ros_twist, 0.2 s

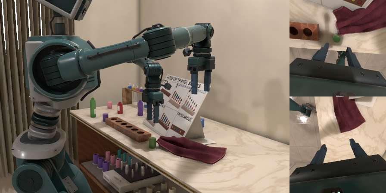R 534 -76 286, 0 0 -100, 76 65 0, 70. L 383 107 130, 0 -2 -100, 30 -95 2, 52. Base. Camera 193 -1227 497, 11 97 -20, 99 -12 0

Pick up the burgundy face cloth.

right_twist: {linear: {x: 0.028, y: 0.151, z: -0.222}, angular: {x: 0.02, y: -0.01, z: -1.77}}
right_gripper: {position: 0.070}
left_twist: {linear: {x: 0.000, y: 0.000, z: -0.188}, angular: {x: 0.01, y: -0.01, z: -0.81}}
left_gripper: {position: 0.052}
cmd_vel: {linear: {x: 0.000, y: 0.000}, angular: {z: 0.00}}
